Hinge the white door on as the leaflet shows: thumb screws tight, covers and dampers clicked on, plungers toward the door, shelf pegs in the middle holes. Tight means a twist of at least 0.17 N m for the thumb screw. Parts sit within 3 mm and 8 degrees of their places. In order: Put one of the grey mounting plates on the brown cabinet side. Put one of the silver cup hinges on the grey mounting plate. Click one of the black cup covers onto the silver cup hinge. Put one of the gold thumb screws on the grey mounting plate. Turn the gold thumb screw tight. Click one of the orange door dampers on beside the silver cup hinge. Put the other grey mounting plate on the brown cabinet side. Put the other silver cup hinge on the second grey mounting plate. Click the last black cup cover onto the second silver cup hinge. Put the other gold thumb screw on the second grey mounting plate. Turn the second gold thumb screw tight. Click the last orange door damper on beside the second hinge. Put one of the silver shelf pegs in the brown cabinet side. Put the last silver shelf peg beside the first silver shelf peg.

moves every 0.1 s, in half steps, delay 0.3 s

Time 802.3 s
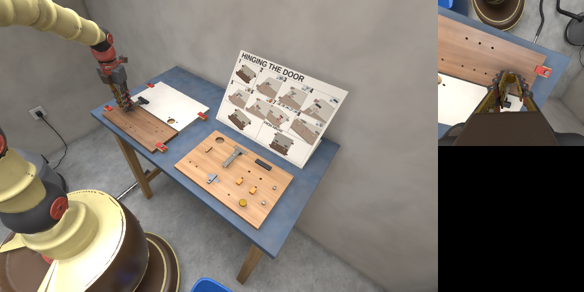C549 R402647439498600500404498528023e395527346

R503496497500546500500
R503496497500594500500
R501496496500618500500
R501496496500620500500
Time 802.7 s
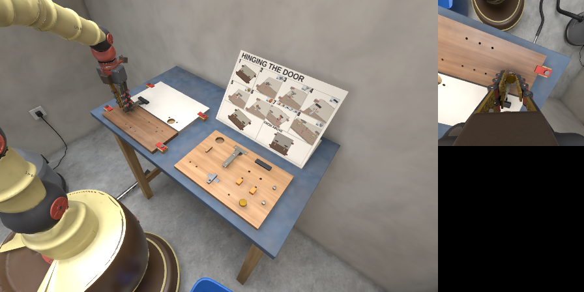C549 R402647439498600500405498530022e395527346

R501496496500620500500
R501496496500620500500
R501496496500620500500
R501496496500622500500
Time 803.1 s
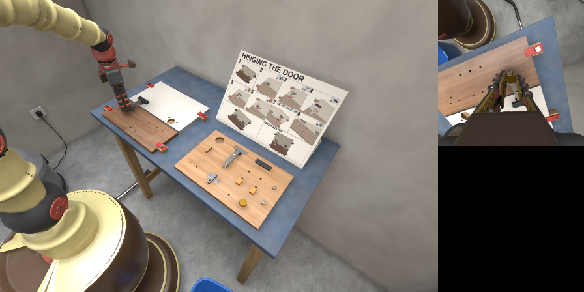C549 R403647438499600501456498590022e395527346

R501496496500622500500
R501496496500620500500
R501496496500620500500
R501496496500620500500
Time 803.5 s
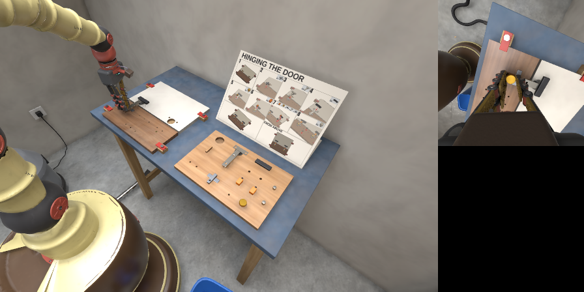C549 R404647437500600502537498593022e395527346

R501496496500620500500
R501496496500620500500
R501496496500620500500
R501496496500620500500
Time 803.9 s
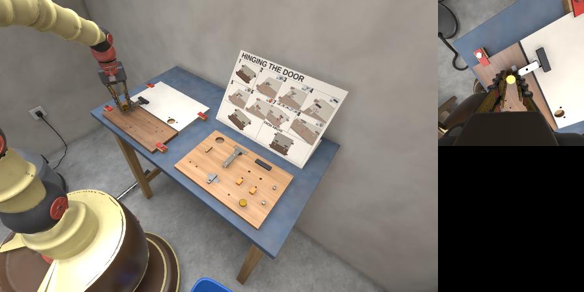C549 R403647436501600501594498535022e395527346

R501496496500620500500
R501496496499620502500
R501496496499618502500
R501496496500618500500
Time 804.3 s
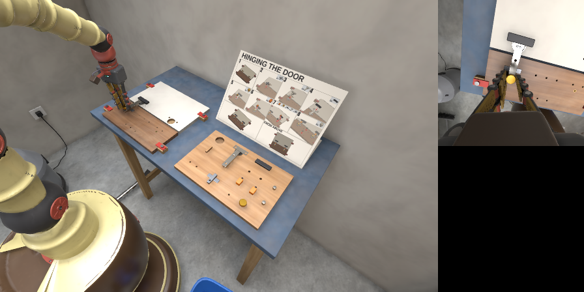C549 R402647436502600500588498453022e395527346

R501496496500620500500
R501496496500620500500
R501496496500620500500
R501496496500620500500
